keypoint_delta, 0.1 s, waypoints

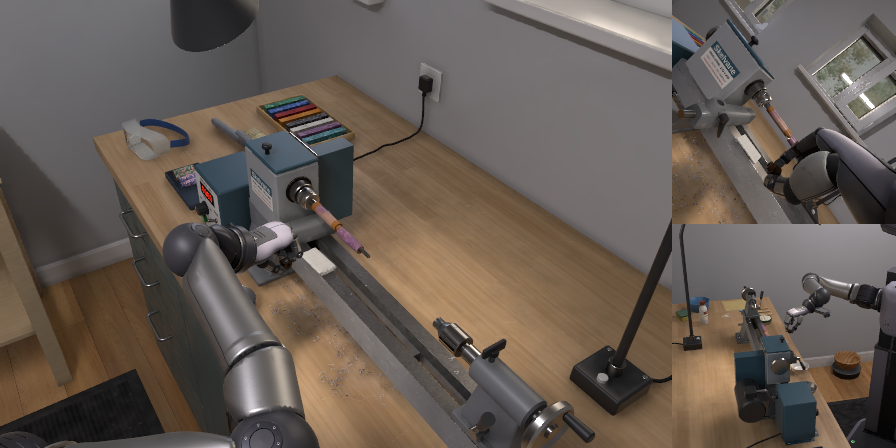R -76 608 708, 29 92 28, 66 -40 64, 5, tips 13 26 104, 13 50 106, 6 37 56, -8 36 48. Camera 817, 0 60 80, 100 0 0

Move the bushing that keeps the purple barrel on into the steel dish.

R418548540489501501479507499t501507498i501494498m500500501r500499501
